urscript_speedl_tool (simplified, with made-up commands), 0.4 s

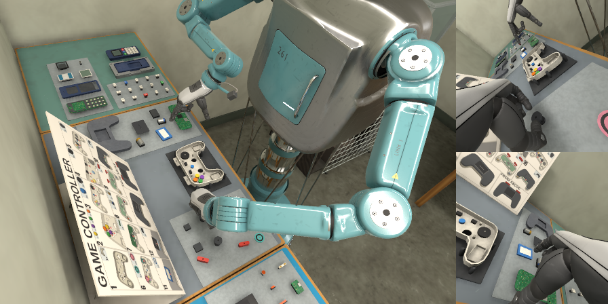R -22 687 718, 0 100 -1, -97 0 -23, 72, tips 15 -12 123, 15 105 124, 6 44 74. L 43 734 389, 0 100 0, 60 0 -80, 13, tips 17 -27 106, 17 -67 107, 6 -43 75. Base. Camera 756, 12 76 64, 99 -15 0

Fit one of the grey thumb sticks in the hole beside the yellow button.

right: speedl(in_tool([0.000, 0.000, 0.000, 0.00, 0.00, 0.00]), a=5)
right: rq_move(64)
right: set_thumb([0.000, 0.000, 0.000])
right: set_index([0.000, 0.000, 0.000])
right: set_middle([0.000, 0.000, 0.000])
left: speedl(in_tool([0.003, 0.000, 0.015, 0.00, 0.00, 0.00]), a=5)
left: rq_move(218)
left: set_thumb([0.000, 0.000, 0.000])
left: set_index([0.000, 0.000, 0.000])
left: set_middle([0.000, 0.000, 0.000])
set_base([0.000, 0.000, 0.000])
